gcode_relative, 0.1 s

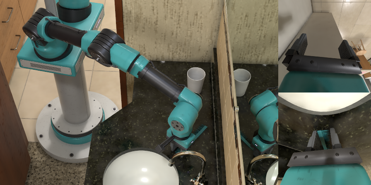R 718 -622 12, 0 0 -100, -89 45 0, 33. L 448 210 332, 0 0 -100, 0 100 0, 94. Camera 825 -1585 1432, -17 64 -75, 97 24 -1

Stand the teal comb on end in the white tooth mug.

T1 G91 G1 X0.0 Y0.0 Z0.0 A0.0 B0.0 C0.0 S22.5
